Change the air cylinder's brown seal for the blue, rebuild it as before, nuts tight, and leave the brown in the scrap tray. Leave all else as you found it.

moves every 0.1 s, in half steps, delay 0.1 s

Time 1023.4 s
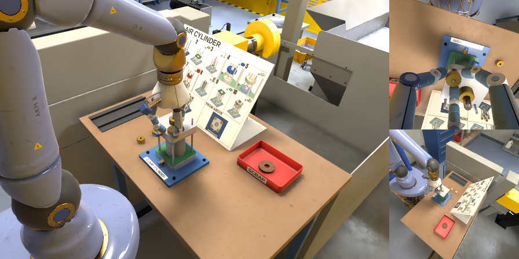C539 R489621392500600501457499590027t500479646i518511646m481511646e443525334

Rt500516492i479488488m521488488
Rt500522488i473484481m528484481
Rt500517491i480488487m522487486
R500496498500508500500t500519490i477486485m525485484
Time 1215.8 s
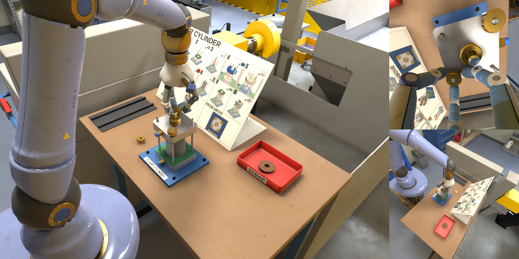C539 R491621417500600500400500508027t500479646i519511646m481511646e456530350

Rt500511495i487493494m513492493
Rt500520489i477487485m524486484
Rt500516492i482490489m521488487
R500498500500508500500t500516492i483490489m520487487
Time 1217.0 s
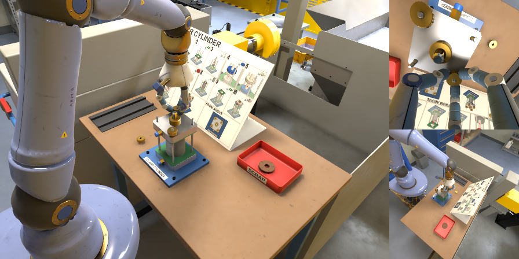C539 R491622417500600500455500589020t500483645i515508644m485511645e454530351

Rt500519490i477489486m523482484
Rt500515493i482492490m518485488
Rm517485488
Ri483492490
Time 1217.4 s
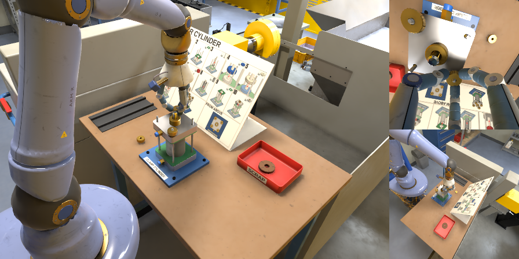C539 R491622417500600500457500590020t500482645i515508645m485510645e454530351

Rt500515493i483493491m517485489
R500496500
Rt500514493i484493492m516486490
Ri485494492
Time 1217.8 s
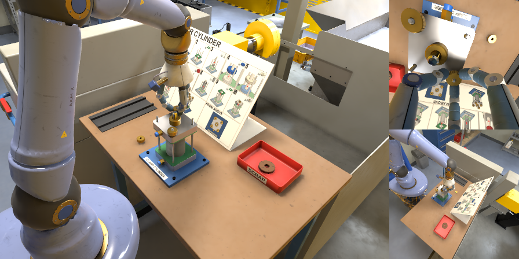C539 R491622417500600500457500590020t500482646i515508645m484510646e454530351

Rt500513493m515487490
Rt500512494i487494493m514488491
Rt500506497i494497497m507494496
Rt500500501i500499500m501500500
Rt500499500i501501500m499500500
Rt500499500i501501500m499501500
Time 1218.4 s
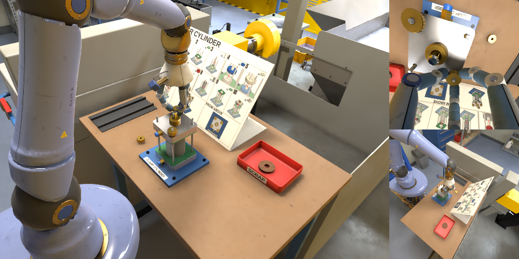C539 R491621417500600500457500590024t500480647i517509645m483511646e454530351

Rt500498499i501501499m498501499
Rt500497500i502502500m497501500
Rt500497500
Ri502501500m498501500
Rt500498500i503501501m498501500
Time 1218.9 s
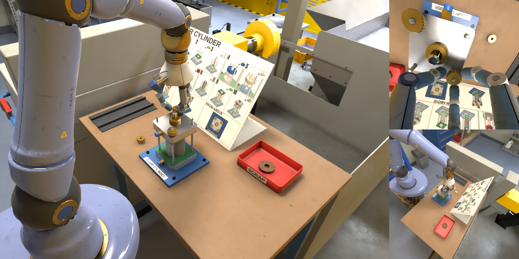C539 R491621417500600500457500590031t500476646i520511645m479512646e454530351

Ri503501501
R500500500500476500500i502502501
R502498500500438500500m499500501
R502498498500414500500t500499501i501501501
R500500498500406500500t500499500
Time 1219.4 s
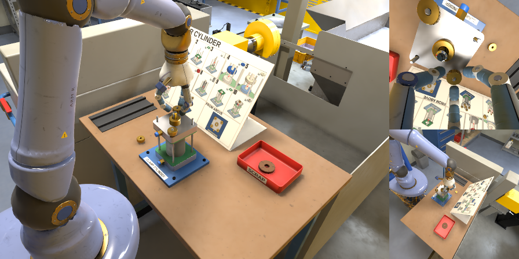C539 R491621417500600500426500567035t500475646i522513646m478513647e455530351

R500500500500406500500
R500500500500410500500
R500500500500436500500
R500500500500472500500
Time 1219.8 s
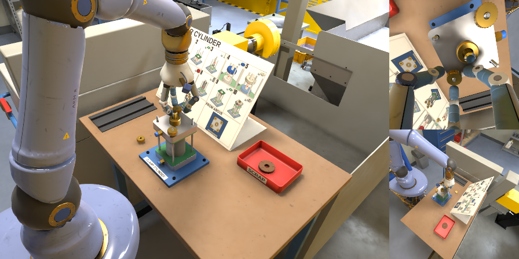C539 R491621417500600500401500510036t500474646i522513647m478513647e456530350

hold
hold
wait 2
R498500500
R498502500
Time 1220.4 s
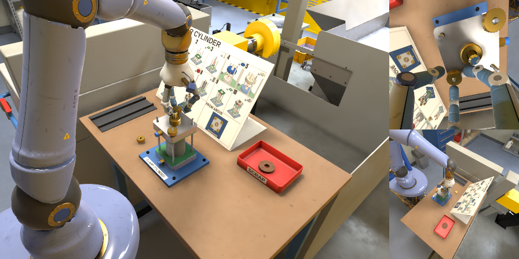C539 R491621417500600500400500508036t500474646i522513647m478513647e456530350

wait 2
Ri499499500m501500500
Rt500504501i495497500m505497500
hold
Rt500505500i495497500m505497500
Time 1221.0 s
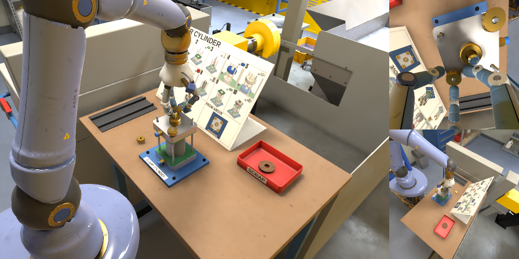C539 R491621417500600500400500508031t500476647i520512647m480511647e456530350

Rt500506498i493496497m507496497
Rt500514494i483490491m518490491
Rt500502500i499500500m501500500
R500498500500524500500t500501500i498499499m502499499
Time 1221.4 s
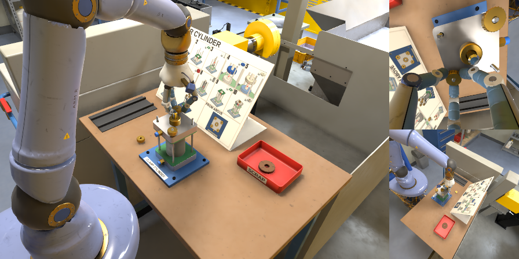C539 R491622417500600500400500508022t500481646i516509646m483509647e456530350

R500500500500562500500t500505498i492496496m508496496
R500500500500586500500t500510495i486493493m513492493
R500500500500592500500t500508496i488495494m511493494
R500500498500592500500m511493495
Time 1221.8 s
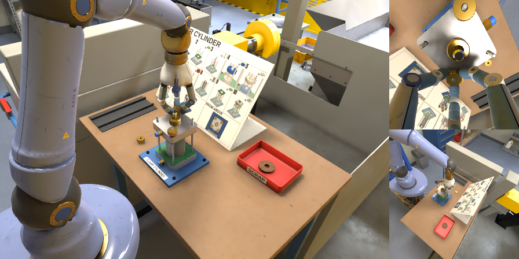C539 R491622417500600500421500561021t500481646i516509646m484510646e455530351

R500500498500590500500t500509496i486494493m513492493
R500500498500566500500t500511495i484492491m515490491
R500498500500530500500i483492491m516489491
Rt500511495m517489491
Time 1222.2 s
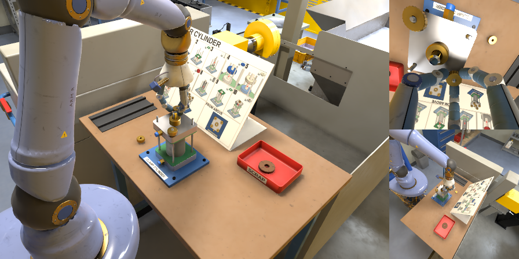C539 R491622417500600500457500590021t500482646i516509646m484509646e454530351

Rt500512495
Rt500511495m516490491
Rt500505498i492496497m508495497
Rt500499500i500500501m500500499
Ri501500500m499500500
R500500498t500499500i501501500m499501500
Rt500498500i502501499m499501500
Rt500497499i503502499m498501499
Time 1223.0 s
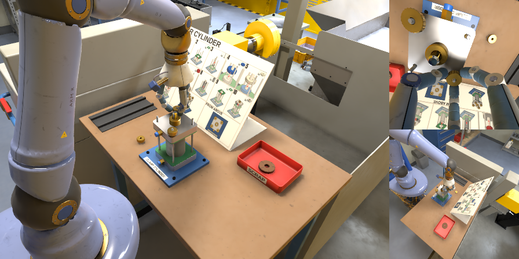C539 R491622417500600500457500590026t500479646i518510646m482511647e454530351

Rm497502499
Rt500498500m497501500
Rt500498501i502501501
Rt500498501i502501501m498501501
R500500500500476500500
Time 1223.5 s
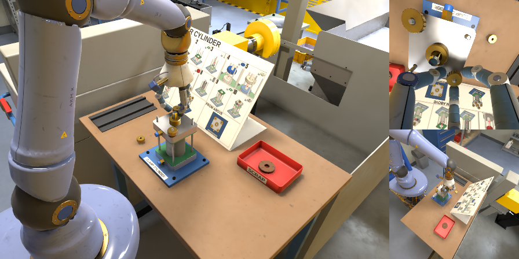C539 R491622417500600500457500590032t500476646i521512646m479512646e454530351

R500500500500438500500t500499500i501501500m499501500
R500500500500414500500
R500500500500406500500t500499500
R500498500500408500500
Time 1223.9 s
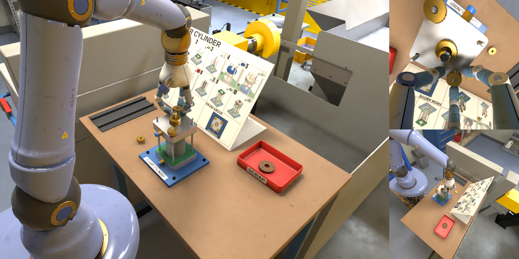C539 R491622417500600500420500560035t500475646i522513646m478513647e455530350

R500498500500410500500
R500500500500434500500
R500500500500472500500
hold
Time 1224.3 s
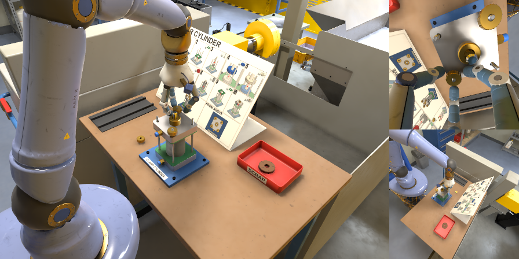C539 R491622417500600500400500508036t500474646i522513646m478513647e456530350

hold
Rt500503500i497499500m503498500
Rt500504500i496498500m504498500
Rt500504500m504498500
Rt500504500i496498500m504498500
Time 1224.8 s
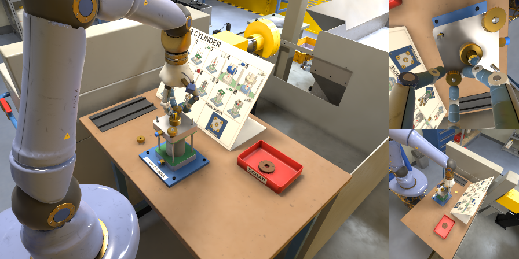C539 R491622417500600500400500508030t500477646i520511646m480512647e456530350

Rt500505498i494496497m507496497
Rt500517492i479488487m521487487
Rt500520489i475486483m525485483
Rt500521489i475485483m526485482
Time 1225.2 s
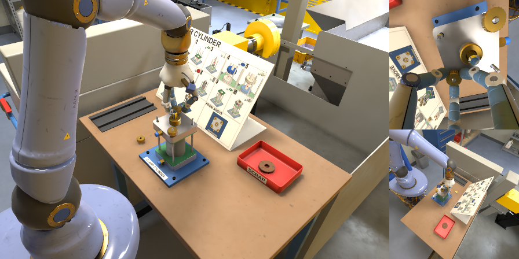C539 R491622417500600500400500508021t500481645i515509645m484509645e456530350

R500498498500508500500t500524486i473484480m528483479
R500498498500542500500t500525486i471483479m529483478
R500498498500576500500m529482478
R500498498500590500500t500526485i470482477m530481476
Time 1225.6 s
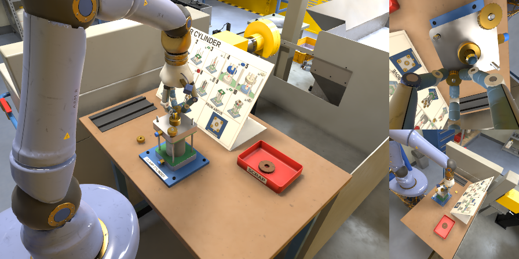C539 R491622417500600500404500529019t500482645i515509644m485510645e456530350

R500498498500594500500t500526484m531479474
R502498498500592500500t500525485i470486478m529478476
R502498498500582500500t500524486i470487479m527477477
R502496498500548500500
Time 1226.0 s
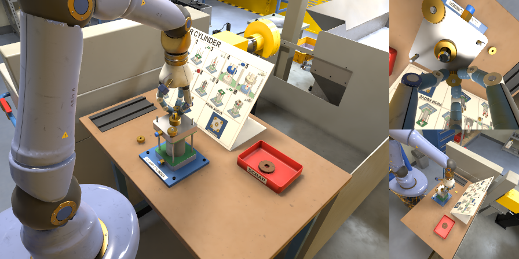C539 R491622417500600500445500584019t500483645i515506644m487513645e454530351

Rt500523487i470488480m526476478
hold
Rt500522487i470489480m525476478
Rt500516492i478491488m519482486
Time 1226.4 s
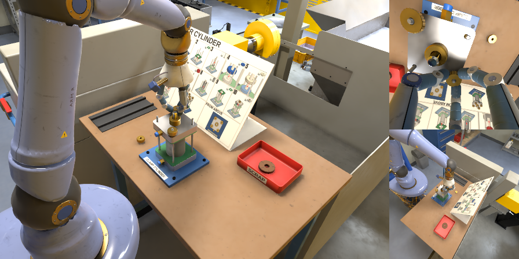C539 R491622417500600500457500590019t500482645i515507644m486512645e454530351

Rt500505498i493497497m506495497
Rt500499500i501500500m500501500
Rt500499500m500501500
Rt500498499i501500499m499500499
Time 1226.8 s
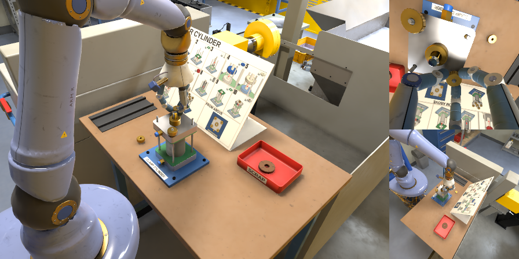C539 R491622417500600500457500590023t500481645i517508645m485514646e454530351

R500500498t500498499i501500499m499500499
Rt500497500i501500499m498500499
Rt500499501
R500500500500492500500
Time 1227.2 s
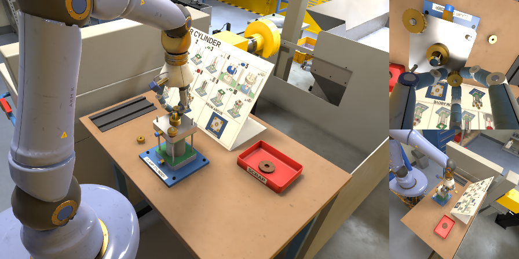C539 R491622417500600500457500590027t500478645i519509645m483515645e454530351

R500500500500458500500
R500500500500424500500
R500500500500408500500
R500498500500406500500
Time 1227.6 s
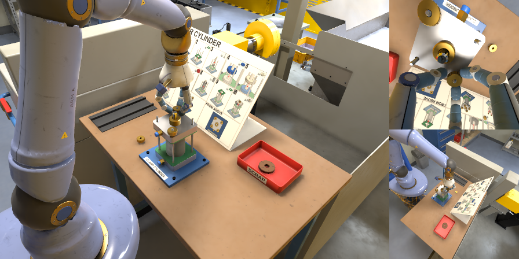C539 R491622417500600500425500567027t500479645i519509645m482514645e455530350

R500498500500408500500
R500498500500420500500t500498500i502502501m499500501
R500500500500454500500t500497500i503503501m497499501
Rt500497501i503503502
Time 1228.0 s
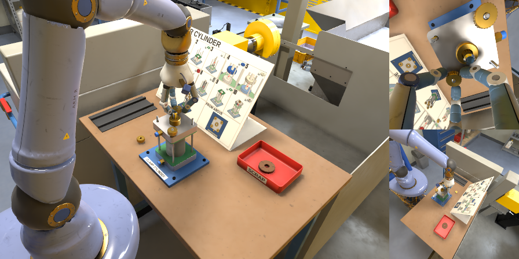C539 R492622417500600500401500510029t500478645i520509645m482514645e456530350

R500500500500498500500t500497501m497499501
Ri501502501
hold
Rt500503500i497499500m502498500
Rt500504500i496498500m504497500
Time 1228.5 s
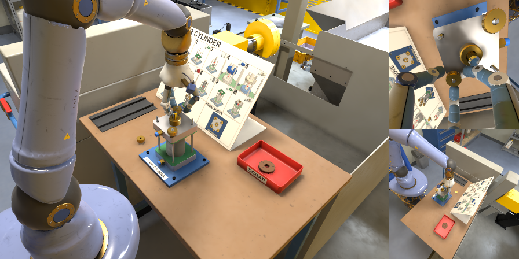C539 R491622417500600500400500507034t500475646i522512647m479513646e456530350

Rt500504500
Ri499499500m501499500
Rt500510496i487492494m513493494
Rt500522489i473484482m527484482
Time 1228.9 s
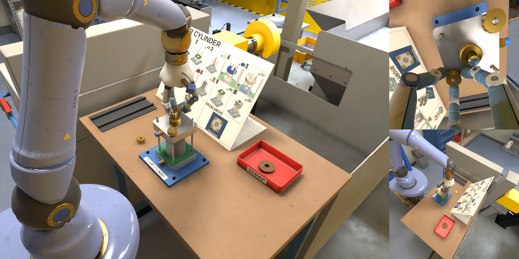C539 R491622417500600500400500508024t500480646i517509646m482510646e456530350

Rt500524486i471483478m531482477
Rt500517491i478488486m524487485
R500498500500508500500t500515492i479490487m522488486
R498498500500542500500
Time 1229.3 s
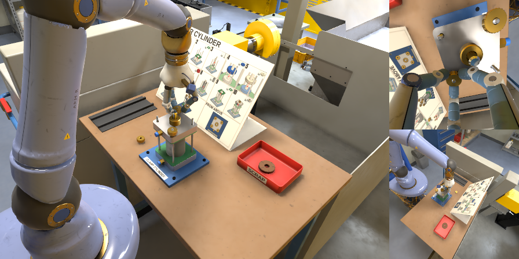C539 R492622417500600500401500510020t500482645i515508645m484509645e456530350

R500498500500576500500
R500498500500592500500t500516491i478490486m523486485
R500498500500594500500t500519490i474488483m527485482
R500498500500592500500t500522487i471486479m529483478
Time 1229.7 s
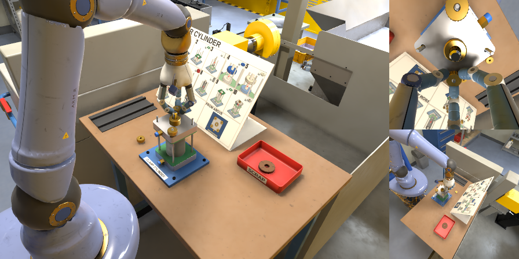C539 R491622417500600500426500568020t500482645i515508645m484509645e455530350

R500498502500582500500t500523486i470485478m531482476
R500498502500548500500t500522487m531482477
hold
Ri470486478m530483477
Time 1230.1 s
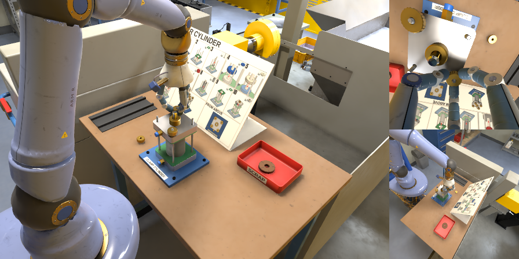C539 R491622417500600500457500591019t500483645i516507645m484509645e454530351

hold
Rt500516492i478490487m522487486
Rt500505498i493497497m507496497
Rt500499500i501500500m499500500
R500498500t500499500m499501500
Rt500499500i501501500m499501500
Rt500499499i501501499m499501499
Rt500498499i501501499m498501499
Rm499501500
R500500500500492500500i501501500
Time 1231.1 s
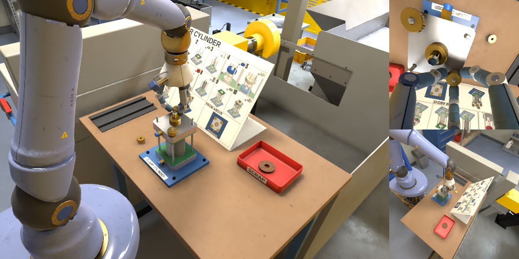C539 R491622417500600500457500590027t500478645i519509645m481511645e454530351

R500500498500458500500t500499501i502502501m498501501
R500498498500424500500t500498502i503503502m498501501e498500500
R500498498500408500500t500497502
R500500500500406500500i502502501m498501501
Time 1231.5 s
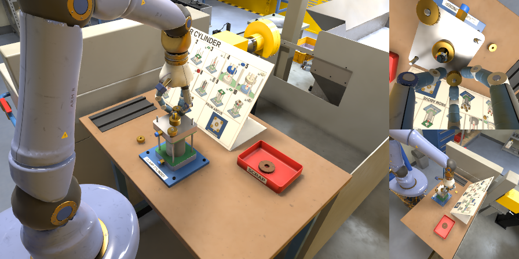C539 R491621417500600500426500567032t500476646i521511646m479512646e454530351

R500500500500408500500
R500500500500420500500t500499500m499501500
R500500500500452500500
hold
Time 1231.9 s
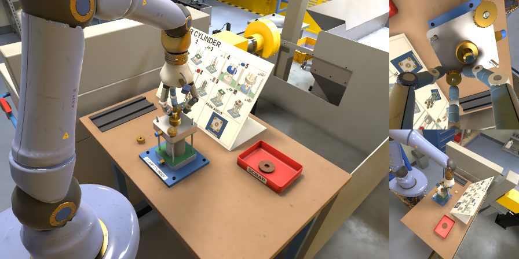C539 R491622417500600500401500510035t500474647i522512646m478513647e456530350

hold
Rt500501500
Rt500505500i496498500m504498500
hold
Rt500505500i496498500m504498500
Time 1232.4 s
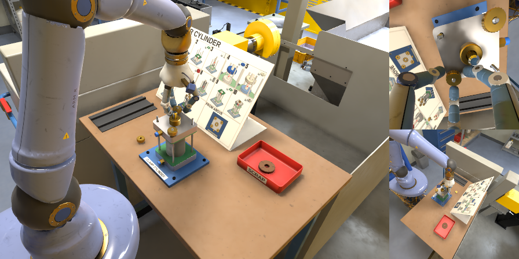C539 R491622417500600500400500508031t500477647i521512647m479512647e456530350

Rt500501500i499499500m501499500
Rt500510496i488493494m512493494
Rt500520490i477487486m523486486
R500498500500524500500t500522487i474485482m526485482
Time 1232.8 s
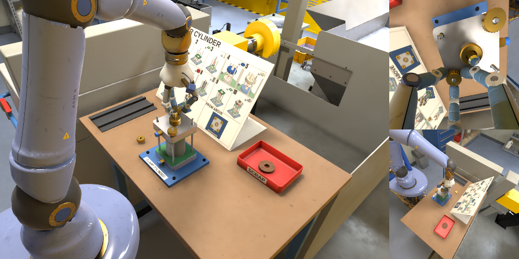C539 R491622417500600500400500508022t500481646i516509645m484510645e456530350

R500498500500562500500t500521488i476486484m524486484
R500498498500586500500t500520489
R500496500500594500500m522483484
R500498500500592500500t500520489i474489483m523481483
